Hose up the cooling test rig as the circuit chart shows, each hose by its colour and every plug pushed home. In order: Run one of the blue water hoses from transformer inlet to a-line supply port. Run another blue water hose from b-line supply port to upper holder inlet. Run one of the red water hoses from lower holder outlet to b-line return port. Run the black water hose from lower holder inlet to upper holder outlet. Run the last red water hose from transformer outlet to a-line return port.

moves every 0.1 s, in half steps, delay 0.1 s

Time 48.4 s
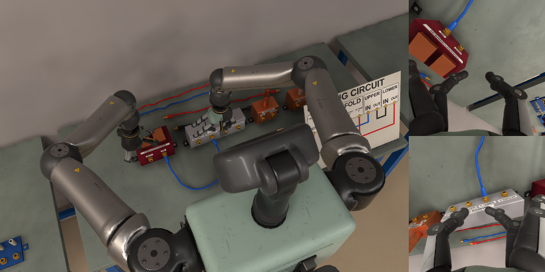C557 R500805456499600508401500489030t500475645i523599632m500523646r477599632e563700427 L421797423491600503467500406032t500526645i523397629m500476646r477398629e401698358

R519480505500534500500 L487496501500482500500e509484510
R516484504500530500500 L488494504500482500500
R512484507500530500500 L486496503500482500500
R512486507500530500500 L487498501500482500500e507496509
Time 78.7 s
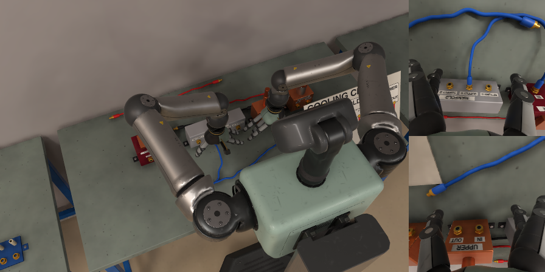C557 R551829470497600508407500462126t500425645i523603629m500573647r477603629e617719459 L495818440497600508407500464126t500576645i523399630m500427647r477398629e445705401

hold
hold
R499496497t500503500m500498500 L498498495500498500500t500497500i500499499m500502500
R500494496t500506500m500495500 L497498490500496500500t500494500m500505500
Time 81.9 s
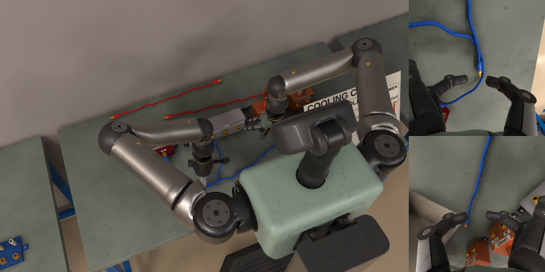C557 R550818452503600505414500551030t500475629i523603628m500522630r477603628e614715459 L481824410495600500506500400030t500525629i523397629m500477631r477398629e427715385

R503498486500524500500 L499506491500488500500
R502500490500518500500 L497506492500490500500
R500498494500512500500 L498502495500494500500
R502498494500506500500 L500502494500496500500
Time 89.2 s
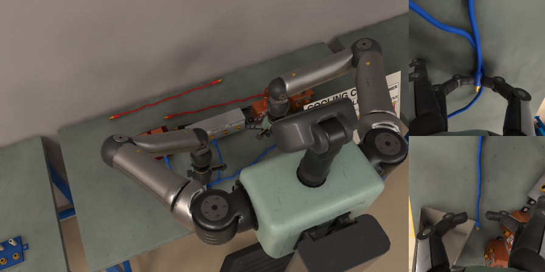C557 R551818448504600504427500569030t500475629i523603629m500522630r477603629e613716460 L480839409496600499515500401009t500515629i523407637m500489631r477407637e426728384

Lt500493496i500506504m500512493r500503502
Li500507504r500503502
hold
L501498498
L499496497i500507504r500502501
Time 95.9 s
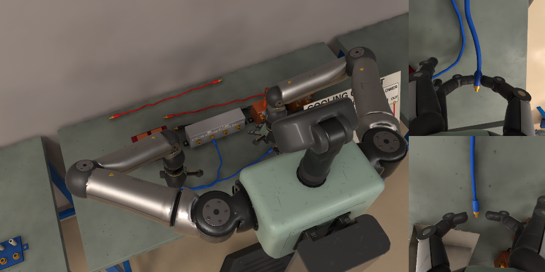C557 R551831448503600502437501577029t500475629i523603629m500522630r477603629e612725460 L458820397496600499498499400009t500515629i523422645m500489631r477422645e411715356

R501528498
R501526498
R503518499
R503510499
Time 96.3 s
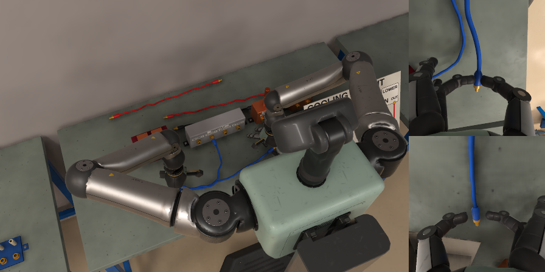C557 R551838448503600502437501577029t500475629i523603629m500522630r477603629e610729459 L458820397496600499498499400009t500515629i523422645m500489631r477422645e411715356

R501504498
Re497496501
hold
hold
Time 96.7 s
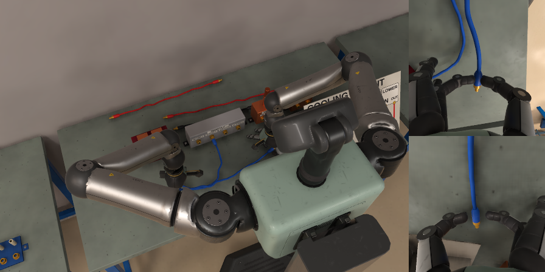C557 R551839448503600502437501577029t500475629i523603629m500522630r477603629e610730459 L458820397496600499498499400009t500515629i523422645m500489631r477422645e411715356

hold
R503502499
R503504499
R503504499
R503504499
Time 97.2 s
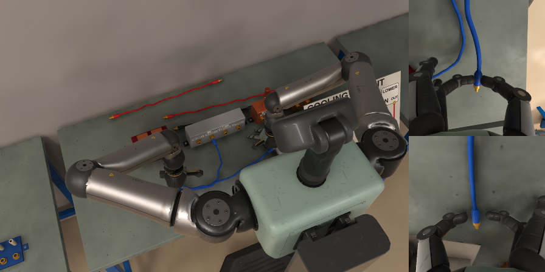C557 R551839448503600502437501577029t500475629i523603629m500522630r477603629e610730459 L458820397496600499498499400009t500515629i523422645m500489631r477422645e411715356

R501504496
R501506496
R503506499501500503500
R502504501
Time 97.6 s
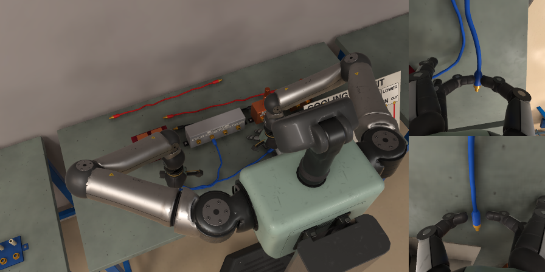C557 R551841448503600502437501577029t500475629i523603629m500522630r477603629e610731459 L458820397496600499498499400009t500515629i523422645m500489631r477422645e411715356

R503498499500500500500m500501501
hold
Rm500501501
hold
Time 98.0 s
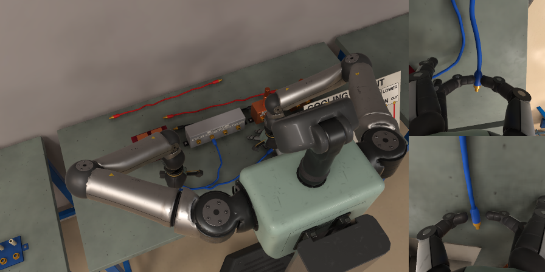C557 R551841448503600502436500577029t500475629i523603629m500522630r477603629e610731459 L458820397496600499498499400009t500515629i523422645m500489631r477422645e411715356

hold
hold
hold
hold
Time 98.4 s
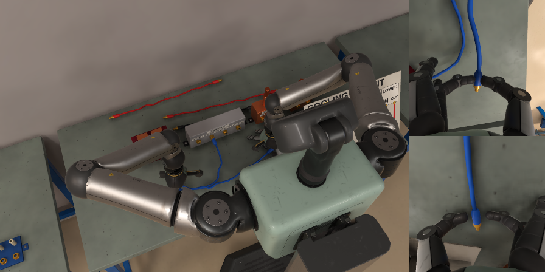C557 R551841448503600502436500577029t500475629i523603629m500522630r477603629e610731459 L458820397496600499498499400009t500515629i523422645m500489631r477422645e411715356

Rm500502500
hold
hold
R500500500m500501501
R499500497500498500500
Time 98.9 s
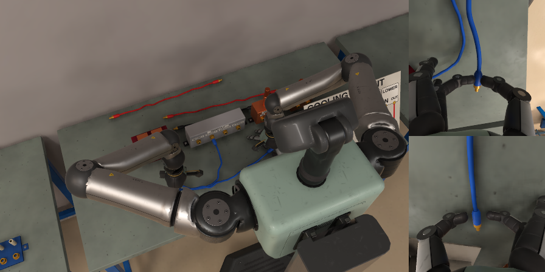C557 R551841448503600502437500577031t500475629i523603629m500524630r477603629e610731459 L458820397496600499498499400009t500515629i523422645m500489631r477422645e411715356

hold
R500500496500496500500
hold
R501500498
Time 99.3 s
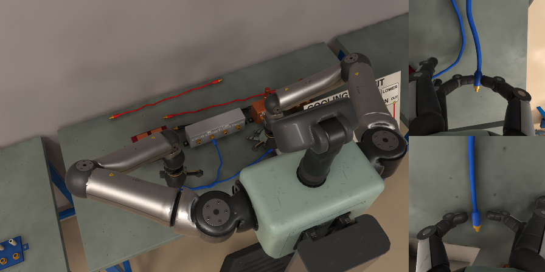C557 R550841447503600502435500576030t500475629i523603629m500523630r477603629e610731459 L458820397496600499498499400009t500515629i523422645m500489631r477422645e411715356

hold
Rm500500501
hold
Rt500504500m500496500
Rt500505500m500495500
hold
Rt500503500m500495500
Rt500503500m500496500
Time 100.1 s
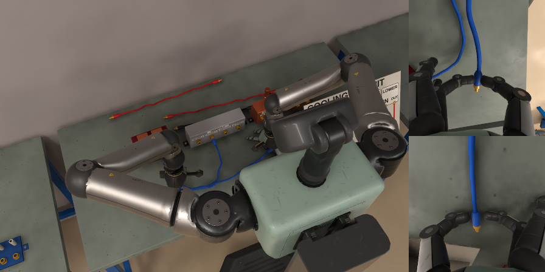C557 R550841447503600502435500576022t500479629i523603629m500519630r477603629e610731459 L458820397496600499498499400009t500515629i523422645m500489631r477422645e411715356

Rm500496500
Rt500503500m500496500
Rt500503500m500496500
Rt500504500m500496500
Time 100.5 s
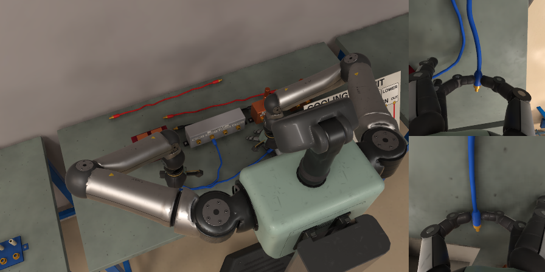C557 R550841447503600502435500576015t500482629i523603629m500514630r477603629e610731459 L458820397496600499498499400009t500515629i523422645m500489631r477422645e411715356

Rt500504500m500496500
Rt500502499i500499501m500496498r500499501
Rt500506496i500494505m500488493r500494505
Rt500511493m500481487 Lt500489493i500498500m500518488r500498499
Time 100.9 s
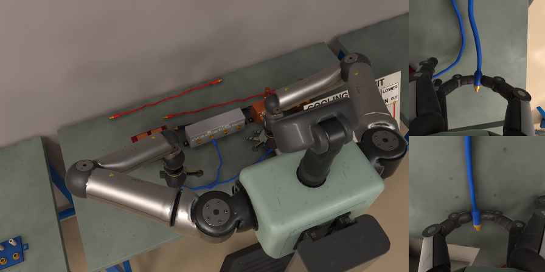C557 R550841447503600502435500576011t500484629i523603629m500512631r477603629e610731459 L458820397496600499498499400009t500515629i523422645m500489631r477422645e411715356

Rt500511493i500494505m500481487r500494505 Lt500486491i500499500m500522485r500499500
Rt500513493i500494505m500480488r500494505
Ri500494505r500494505 Li500501500
Ri500494505r500494505 Lt500485490i500501500r500501501
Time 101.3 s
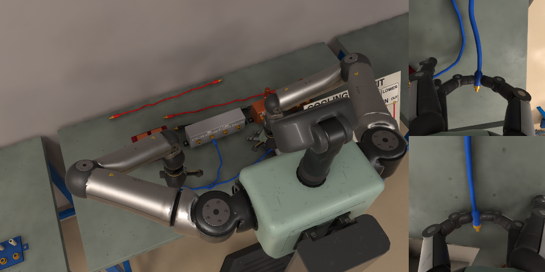C557 R550841448502600503435500576008t500485628i523600632m500511629r477598633e610731459 L458820397496600499498499400008t500515630i523421645m500490631r477421645e411715356

Ri500494505m500480487r500494505
hold
Ri500494505r500492506
Ri500492506
Ri500491506
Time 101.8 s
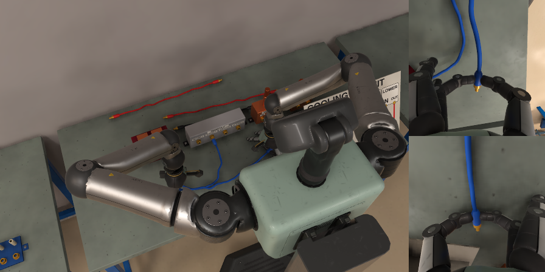C557 R550840448502600503435499576008t500485628i523597634m500511630r477595635e610731459 L458820397496600499498499400008t500515630i523422645m500490631r477422645e411715356

hold
hold
hold
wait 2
L504498500
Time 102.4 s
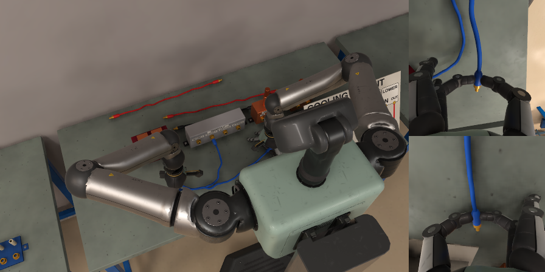C557 R549840448501600504435498576008t500485628i523593637m500511630r477592638e610730459 L458820397496600499498499400008t500515630i523422645m500490631r477422645e411715356

hold
hold
R507502494 L503496499
R507500494495498496500 L504496501500502500500
R507496494497496497500 L507496505500506500500
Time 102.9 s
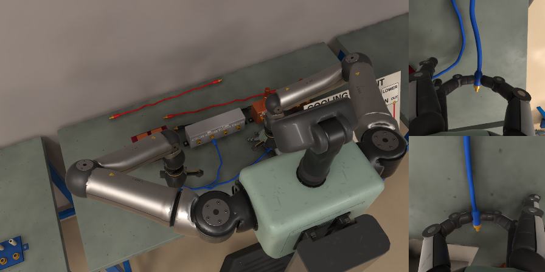C557 R550840448501600504435498576008t500485628i523593637m500511630r477592638e611730459 L458820397496600499498499400008t500515630i523422645m500490631r477422645e411715356

R506492496497492497500 L508498507500508500500
R504488500497490497500 L510496508500510500500
R502482501498488499500 L513496511502514501500
R500480500498486499500 L516494515502516501500
